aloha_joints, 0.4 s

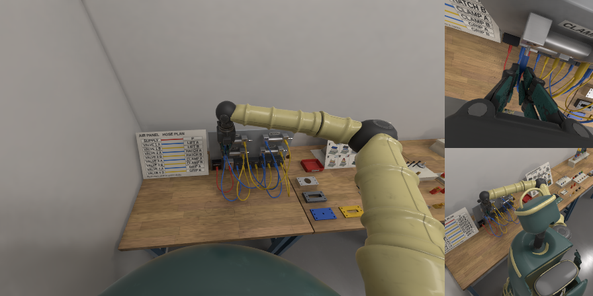R joints 91 27 91 110 -95 -89 72, 676 46 282, 11 2 -99, 18 -98 0, 11. Torso joints 751. Head 6 43. Camera 133 8 805, 73 7 -68, 10 -100 0
[1.581, 0.478, 1.586, 1.912, -1.662, -1.556, 1.257, 0.10, 0.751, 0.099, 0.751]

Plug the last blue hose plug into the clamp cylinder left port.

[1.583, 0.473, 1.584, 1.900, -1.661, -1.554, 1.250, 0.00, 0.751, 0.096, 0.749]
